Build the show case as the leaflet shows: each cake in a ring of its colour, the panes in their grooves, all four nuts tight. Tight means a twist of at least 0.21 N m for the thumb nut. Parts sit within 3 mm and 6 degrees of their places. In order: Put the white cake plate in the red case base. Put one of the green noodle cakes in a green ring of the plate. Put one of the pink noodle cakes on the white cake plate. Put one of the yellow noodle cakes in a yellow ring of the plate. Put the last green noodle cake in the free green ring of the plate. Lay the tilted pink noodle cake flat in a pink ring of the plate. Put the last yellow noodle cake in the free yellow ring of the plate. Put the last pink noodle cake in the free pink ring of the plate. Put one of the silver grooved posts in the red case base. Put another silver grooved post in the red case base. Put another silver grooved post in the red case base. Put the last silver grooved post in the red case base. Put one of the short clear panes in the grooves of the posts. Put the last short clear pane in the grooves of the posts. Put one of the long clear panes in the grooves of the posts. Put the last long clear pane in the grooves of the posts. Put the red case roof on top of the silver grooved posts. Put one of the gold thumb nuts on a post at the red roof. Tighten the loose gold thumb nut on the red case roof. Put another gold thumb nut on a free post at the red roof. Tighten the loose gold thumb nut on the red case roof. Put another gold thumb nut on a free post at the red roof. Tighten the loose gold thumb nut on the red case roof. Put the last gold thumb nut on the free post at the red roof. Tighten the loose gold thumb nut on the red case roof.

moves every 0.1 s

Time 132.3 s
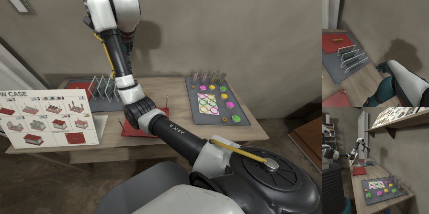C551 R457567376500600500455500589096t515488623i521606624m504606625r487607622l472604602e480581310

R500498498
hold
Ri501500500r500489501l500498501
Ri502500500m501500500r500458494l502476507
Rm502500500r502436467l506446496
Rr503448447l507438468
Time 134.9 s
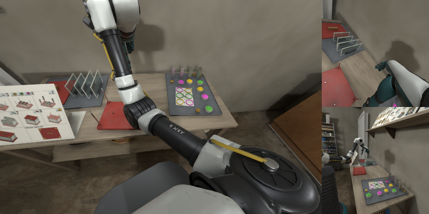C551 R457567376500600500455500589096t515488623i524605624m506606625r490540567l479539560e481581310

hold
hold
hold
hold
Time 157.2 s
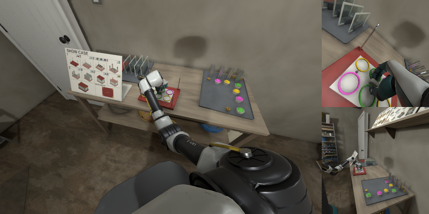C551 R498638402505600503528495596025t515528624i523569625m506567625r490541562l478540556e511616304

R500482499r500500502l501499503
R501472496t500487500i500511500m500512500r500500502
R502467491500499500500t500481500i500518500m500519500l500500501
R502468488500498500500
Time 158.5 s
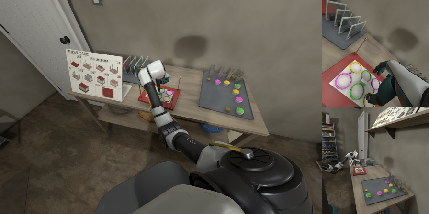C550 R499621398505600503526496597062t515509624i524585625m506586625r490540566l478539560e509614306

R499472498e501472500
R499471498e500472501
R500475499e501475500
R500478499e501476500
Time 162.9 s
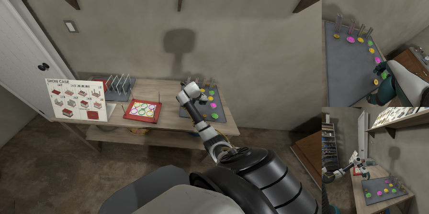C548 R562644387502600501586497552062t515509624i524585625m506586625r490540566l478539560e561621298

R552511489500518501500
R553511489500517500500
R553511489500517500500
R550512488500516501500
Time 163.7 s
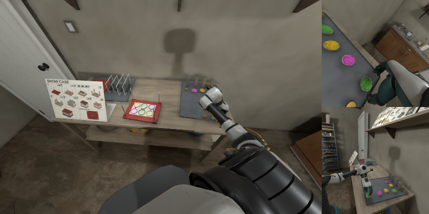C548 R601657378500600500600500509062t515509624i524585625m506586625r490540566l478539560e584609294

R501502499500501500500
hold
hold
hold
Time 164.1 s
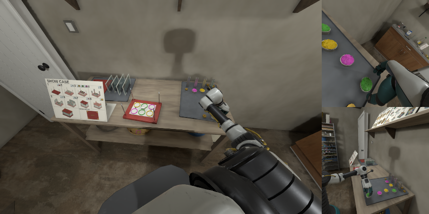C548 R602658378500600500600500508062t515509624i524585625m506586625r490540566l478539560e584609294

R499508502t500501500i500498500m500498500
R499518504t500502500i500499500m501500500
R498523502t501507500i500497500m500498499r500500499l500500499
R498521500t500502500m500497500r500499500l501500500
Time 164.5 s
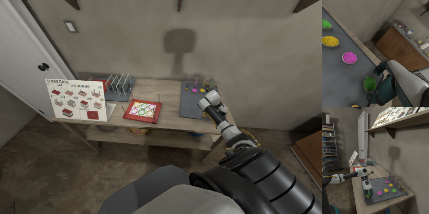C548 R602664379500600499600500508058t515511624i524584625m506585625r490540566l478539559e579613295

R499512499t500504500i500497500m500497500r500500499l500500499
R499503499t500499500i500499500r500500501l500500501
hold
Rt500504500i500495500m500495500
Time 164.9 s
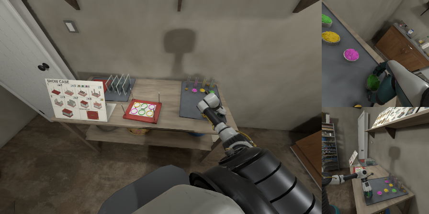C548 R601668379500600500600500508054t515513624i523581625m506582625r490540566l478539560e577614295

hold
Rt500505500i500495500m500495500
Rt500504500i500495500m500495500
Rt500499500i501500500m500495500
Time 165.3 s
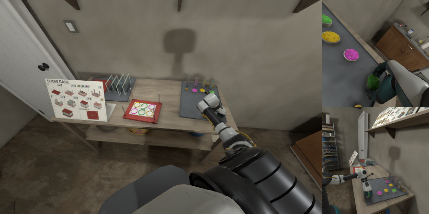C548 R601668379500600500600500508044t515517624i524576625m506575625r490540566l478539560e577614295

Ri500501500m500495500
Rt500502500i500499500m500499500l501500499
Rt500508499i499496499m500499499r500500497l501500498
Rm500500499l501500497
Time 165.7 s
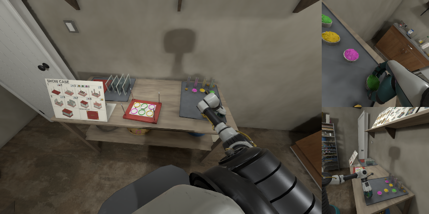C548 R601668379500600500600500508044t515516624i524576625m506574626r490540566l479539559e577614295

Rm500498499r500500497
R500491500i500497500r500500497l500500497
R499478500t501505500r500500497
R497471500500498500500l500501498
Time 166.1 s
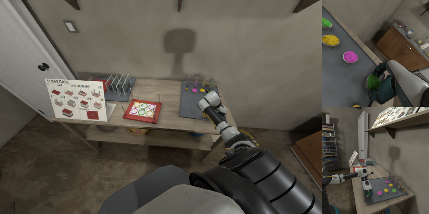C548 R601663379500600500600500508043t515517624i524576625m506575625r490540561l479539555e579613295

R495472499500494500500
R489478500500489500500r500501498l500501499
R479479502500484500500
R468480504500481500500
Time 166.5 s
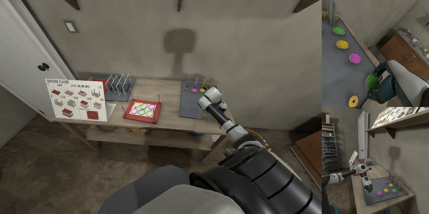C548 R595654380500600500597500526043t515517624i524576625m506575625r490541559l479540554e585609293

R458479506500480500500
R451479507501480500500
R447478507501481500500
R444478508500480500500
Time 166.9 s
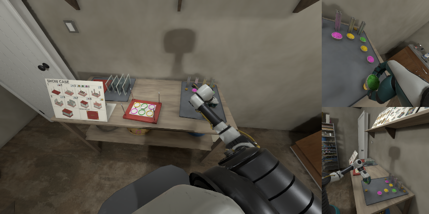C548 R578647383501600501587499549043t515517624i524576625m506575625r490541559l478540554e580614293

R444479508500480500500
R446481508500481500500
R448482508500481500500
R449484509500480500500
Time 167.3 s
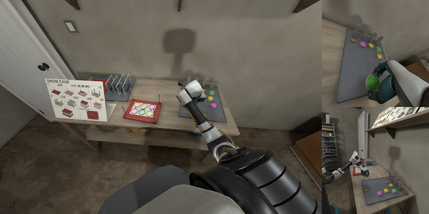C548 R554638387501600501568499574043t515517624i524576625m506574625r490541559l478540554e563621297

R450485508500480500500
R451486508499480500500
R450487508499480500500
R450489508500480500500
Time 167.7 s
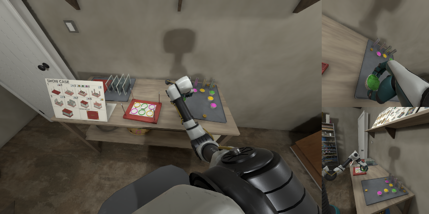C548 R536634390501600500547500588043t515517624i524576625m506574625r490541559l478540554e545624301

R449489509500480500500
R450489509500481500500
R451489509500481501500
R449490508500480501500
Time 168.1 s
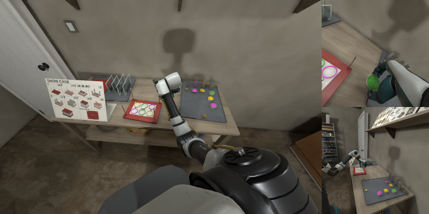C548 R513630395501600500517500599043t515517624i524576625m506574625r490541559l478540554e528623305

R447490508500480500500
R445491509500481500500
R445493510500481501500
R446497510501480501500
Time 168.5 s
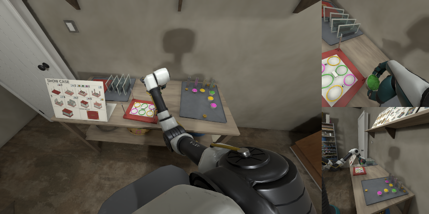C548 R490627400501600499489501599043t515517624i524576625m506574625r490541559l478540554e513617308

R450502508501480501500
R455508507501480501500
R460515506501481501500
R465523507501481501500
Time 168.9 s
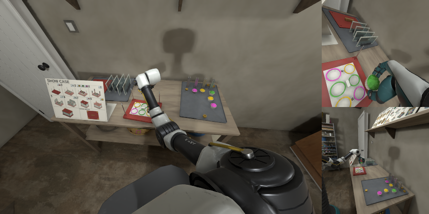C548 R472632403500600500461500592043t515517624i524576625m506574625r490541559l478540554e505611310

R470531506500481501500
R478537505500481501500
R486543502500481501500
R494541501501483501500
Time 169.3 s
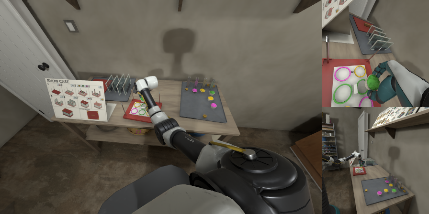C548 R463648405500600499437500578043t515517624i524576625m506574625r490541559l478540554e504608312

R499534499501488501500
R500522498501493500500
R501509498501497500500
Rt499506499r499501499l500500499
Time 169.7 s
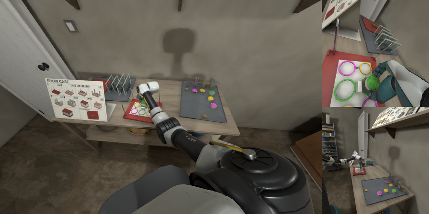C548 R463657405500600500430499571043t515517624i524576625m506574625r490541559l478540554e505608313

hold
hold
hold
R499505499499500500500
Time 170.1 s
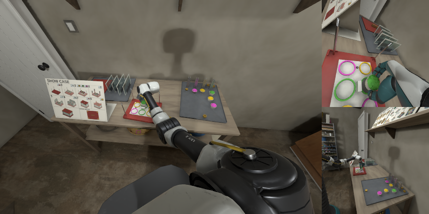C548 R463657405500600501430499572043t514517624i524576625m506575625r490542558l478540553e505609313

R499511498
R499513498
R499510498t501506500
R499504498
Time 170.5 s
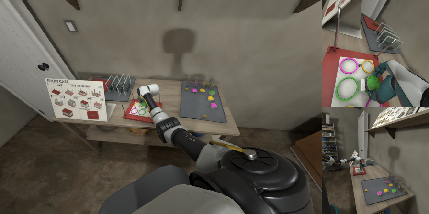C548 R463662405500600499430500572043t514517624i524575625m506574625r490542558l478540553e505608314

hold
hold
R500499499
R501499499
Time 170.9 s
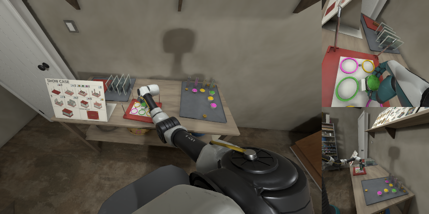C548 R463662405499600500430500572043t514517625i524575625m506574625r490542558l478540553e505608314

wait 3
Rt501503500i500498500m500499500
Rt499500500i500499500m500499500
Rt500498500i500502500m500502500
Rt500496500i500504500m500504500
Rt500494500i500507500m500507500r500500502l500500502
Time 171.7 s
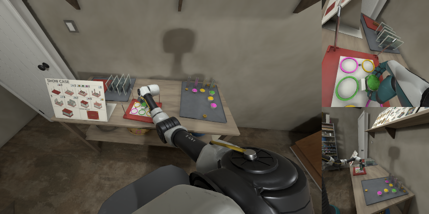C548 R463663405500600499430500572047t514515625i524577625m506576625r490542558l478540553e505608314

Rt500496500i500504500r500500503l500500503
Rr500500504l500500503
hold
R499491498t501500500r500500502l500500502
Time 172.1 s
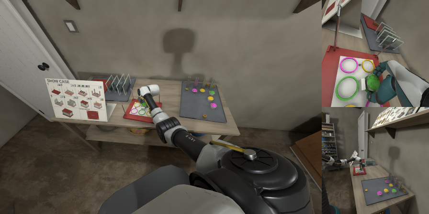C548 R463663405500600500430500572055t514511625i524582625m506582625r490542562l478540556e505608314

R500478499r500500502
R503464500500502500500r500500502
R508455501501505500500l501500501
R519454502501508500500i500501500m500501500r500499501
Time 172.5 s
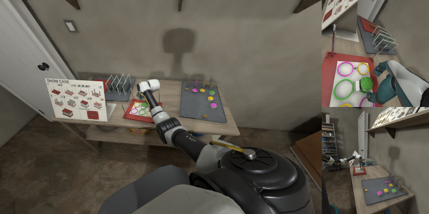C548 R465650406499600500432499574055t515511625i524582625m506582625r490542564l478540558e506609313

R535457505501512501500r500499501
R547467508502514501500t500498500i500502500m500502500l500499501
R553481509502515502500r500499501
R555491509502515502500t500497500i500502500m500502500
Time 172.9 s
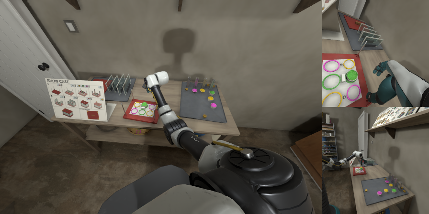C548 R482637409498600503447496585058t515510625i524583625m506584625r490540565l478539559e515612314

R556497509501516502500
R555501509501516501500i500502500l501500500
R556504508500515501500m500501500
R557505507500515502500
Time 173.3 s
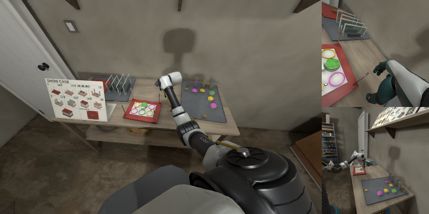C548 R505638413496600505468494595061t515509625i524585625m506585625r490540566l479539559e531615314

R559506505499516502500
R559505504498517501500
R558503503497517501500
R557504501496517501500
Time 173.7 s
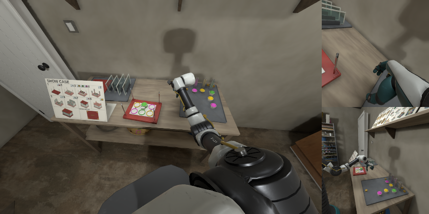C548 R527640415495600504488496599062t515508625i524585625m506585625r490540566l479539559e547615313

R557505499496517501500
R556506497496516500500
R556505495496515499500
R556506493496513499500
